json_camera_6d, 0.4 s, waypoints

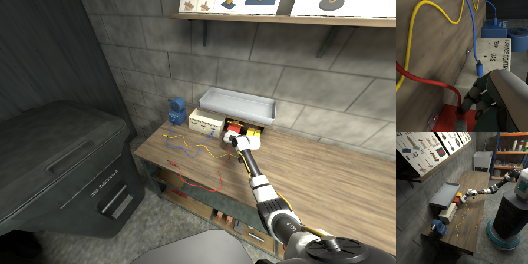R 210 51 871, 26 5 97, -93 -26 26, 4, tips 18 33 106, 18 59 108, 6 45 62, -10 43 55, -22 42 51. Base. Camera 676, 1 -73 -68
{"arm": {"position": [0.210, 0.051, 0.871], "rotation": [-0.262, 0.965, 0.020, -0.930, -0.258, 0.261], "gripper": 0.004, "thumb": [0.018, 0.033, 0.106], "index": [0.018, 0.059, 0.108], "middle": [0.006, 0.045, 0.062], "ring": [-0.010, 0.043, 0.055], "little": [-0.022, 0.042, 0.051]}, "base": [0.000, 0.000, 0.000]}

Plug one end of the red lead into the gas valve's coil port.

{"arm": {"position": [0.211, 0.051, 0.872], "rotation": [-0.261, 0.965, 0.022, -0.930, -0.257, 0.261], "gripper": 0.013, "thumb": [0.018, 0.027, 0.106], "index": [0.017, 0.067, 0.108], "middle": [0.006, 0.044, 0.068], "ring": [-0.010, 0.041, 0.060], "little": [-0.022, 0.041, 0.054]}, "base": [0.000, 0.000, 0.000]}
